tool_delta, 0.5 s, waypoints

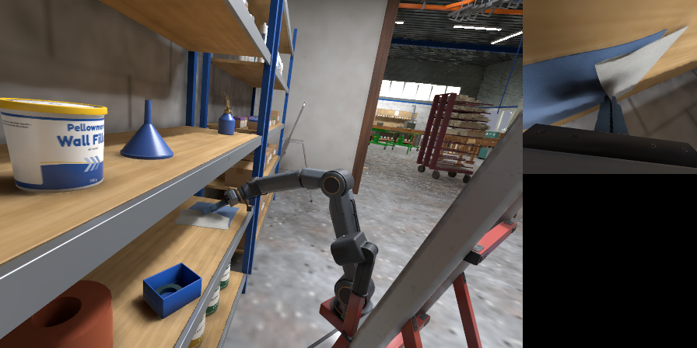R -214 506 1127, -83 49 -26, -4 -52 -85, 2. Camera 533, 3 25 97, 99 -11 0

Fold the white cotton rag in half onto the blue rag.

R481485487505499499498
